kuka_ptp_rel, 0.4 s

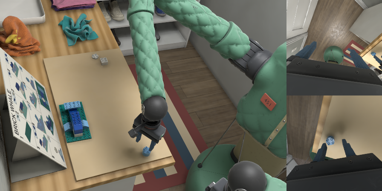R joints -48 133 44 124 106 -65 48, 633 -233 66, 0 -1 -100, 26 -97 1, 50. L joints 102 43 -81 107 -77 103 -113, 719 152 240, 0 0 -100, 0 -100 0, 110. Torso joints 455. Camera 1238 229 1134, -52 -45 -73, -75 64 14

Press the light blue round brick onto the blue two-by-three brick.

R: PTP_REL {A1 -0.42, A2 0.88, A3 0.46, A4 0.42, A5 0.15, A6 0.43, A7 -0.54}
